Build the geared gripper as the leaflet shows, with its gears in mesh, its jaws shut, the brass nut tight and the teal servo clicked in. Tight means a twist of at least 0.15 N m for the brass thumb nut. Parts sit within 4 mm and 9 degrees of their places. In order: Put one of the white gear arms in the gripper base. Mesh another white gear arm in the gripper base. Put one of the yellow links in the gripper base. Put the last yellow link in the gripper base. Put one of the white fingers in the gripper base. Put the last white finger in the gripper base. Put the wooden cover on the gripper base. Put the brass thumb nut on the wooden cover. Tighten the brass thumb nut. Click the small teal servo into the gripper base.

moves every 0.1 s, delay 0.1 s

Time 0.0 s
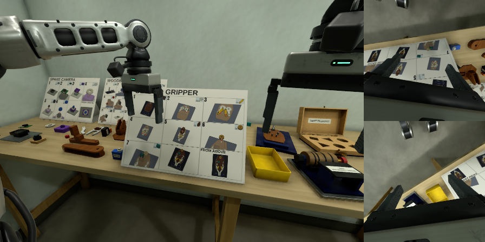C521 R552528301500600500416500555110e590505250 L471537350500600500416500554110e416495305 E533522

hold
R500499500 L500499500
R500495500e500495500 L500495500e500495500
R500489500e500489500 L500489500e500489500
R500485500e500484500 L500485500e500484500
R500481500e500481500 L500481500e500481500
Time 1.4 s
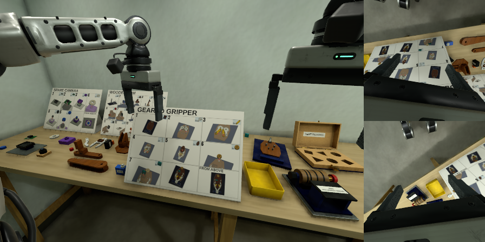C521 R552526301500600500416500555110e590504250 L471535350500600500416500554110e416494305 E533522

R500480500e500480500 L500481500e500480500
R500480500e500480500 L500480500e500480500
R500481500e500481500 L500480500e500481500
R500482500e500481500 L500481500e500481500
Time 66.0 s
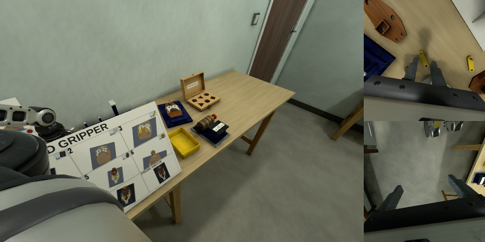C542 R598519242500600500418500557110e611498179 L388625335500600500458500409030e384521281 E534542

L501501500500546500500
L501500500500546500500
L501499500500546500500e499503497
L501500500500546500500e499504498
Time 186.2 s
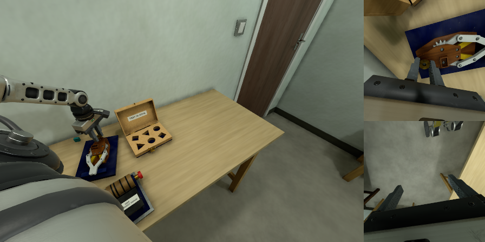C542 R598521242500600500418500557110e611499179 L402624360500600500470500405023e393525303 E534542

L501500500500554500500
L500500500500555500500
L500500500500555500500
L500500500500554500500
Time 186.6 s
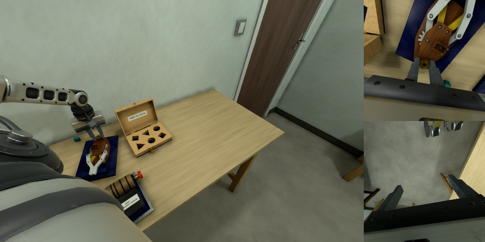C542 R598521242500600500418500557110e611499179 L403624360500600499410500457023e393525303 E534542

L500500500500554500500
L500500500500555500500
L500500500500555500500
L500500500500554500500
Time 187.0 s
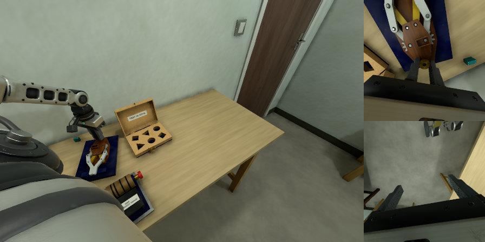C542 R598521242500600500418500557110e611499179 L403624360500600500407500538023e393525303 E534542

L500500500500554500500
L500500500500555500500
L500500500500555500500
L500500500500554500500
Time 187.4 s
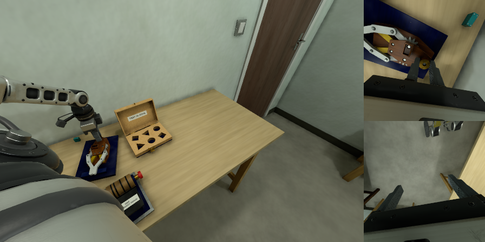C542 R598521242500600500418500557110e611499179 L402624360499600500465500594023e393525303 E534542

L500500500500554500500
L500500500500554500500
L500500500500555500500
L500500500500555500500
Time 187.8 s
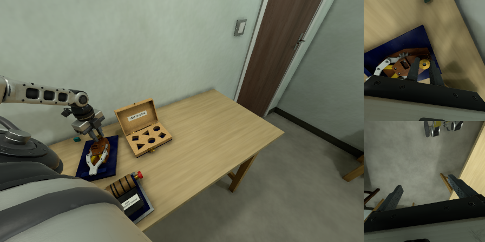C542 R598521242500600500418500557110e611499179 L402624360500600500544500590023e393525303 E534542

L500500500500554500500e498503498
L500500500500554500500
L500500500500551500515
L500500500500532500510
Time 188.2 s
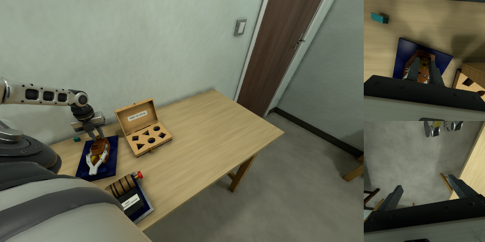C542 R598521242500600500418500557110e611499179 L402624360500600500596500528023e392526302 E534542

L499500500500512500500
hold
hold
hold
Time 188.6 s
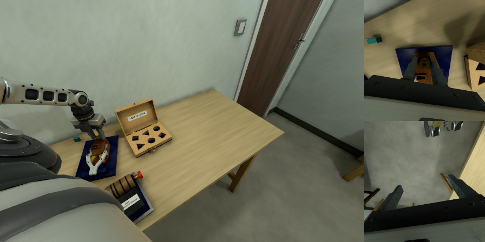C542 R598521242500600500418500557110e611499179 L402624360500600500600500499033e392526302 E534542

hold
hold
L501499500500475500500
L501499500500451500500
L500500500500443500500
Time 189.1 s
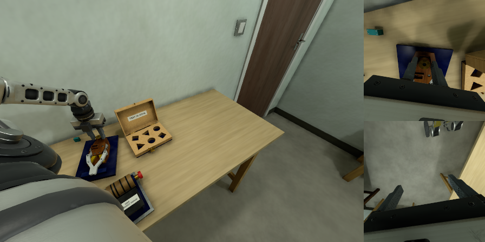C542 R598521242500600500418500557110e611499179 L402624360500600501597500525033e392526302 E534542

L500500501500443500500
L500500501500443500500
L500500500500442500500
L501500500500442500500
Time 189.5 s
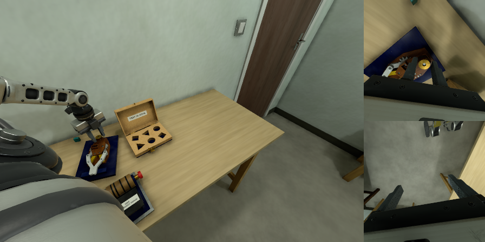C542 R598521242500600500418500557110e611499179 L402624360500600500544500590033e393526303 E534542

L501500500500443500500
L500500500500443500500
L500500500500442500500
L500500500500442500500
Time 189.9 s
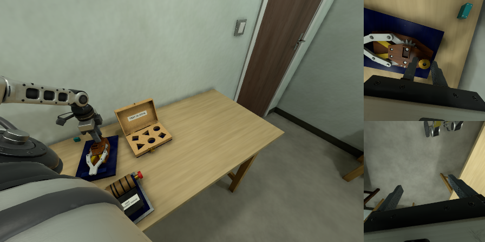C542 R598521242500600500418500557110e611499179 L402624360499600500460500592033e393525303 E534542

L500500500500443500500
L500500500500443500500
L500500500500442500500
L500500500500442500500
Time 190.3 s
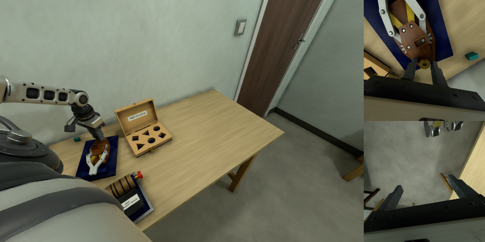C542 R598521242500600500418500557110e611499179 L403624360499600500404499528033e393525303 E534542

L500500500500443500500
L500500500500443500500
L500500500500442500500
L500499500501442500500e498501498
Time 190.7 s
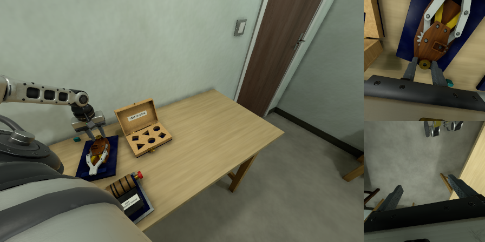C542 R598521242500600500418500557110e611499179 L403624360500600499417499445033e393525303 E534542

L500499500501443500500
L500500500500443500500
L500501499499442500500
L501500500500442500500
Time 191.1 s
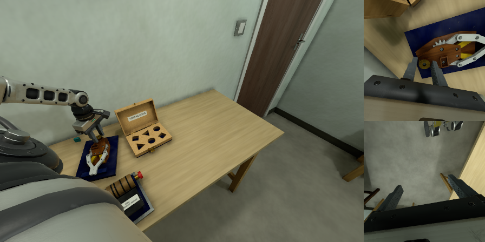C542 R598521242500600500418500557110e611499179 L402624360500600499489499401033e393525303 E534542

L500500500501443500500
L500500500501443500500
L500500500500446500494
L500500500500466500500
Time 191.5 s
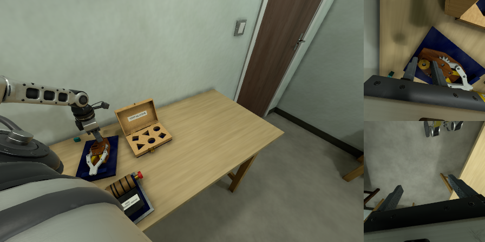C542 R598521242500600500418500557110e611499179 L403624360500600500568500427033e393525303 E534542

L500500500500488500494
hold
L500500500500501500494
hold
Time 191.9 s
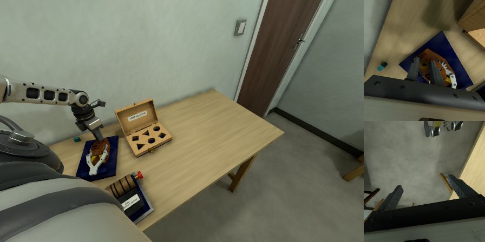C542 R598521242500600500418500557110e611499179 L402624360500600500582500442024e393525303 E534542

L500500500500500500494
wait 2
L500500500500524500500
L500500500500548500500
L500500500500555500500
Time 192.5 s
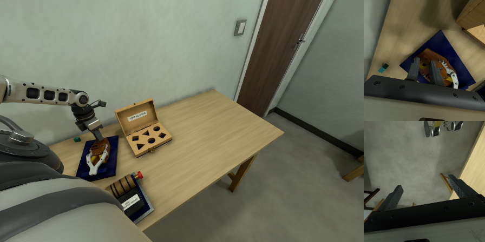C542 R598521242500600500418500557110e611499179 L402624360500600500572500431024e393525303 E534542

L500500500500556500500
L499500500500556500500
L499500500500556500500
L499500500500556500500
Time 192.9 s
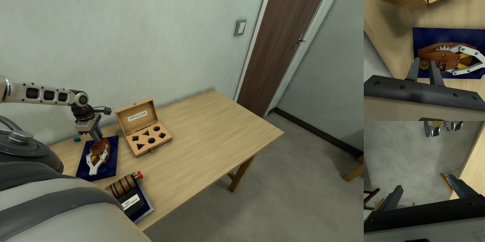C542 R598521242500600500418500557110e611499179 L403624360500600500497500400024e393525303 E534542

L499500500500556500500
L500500501500556500500
L500500501500556500500
L500500501500557500500
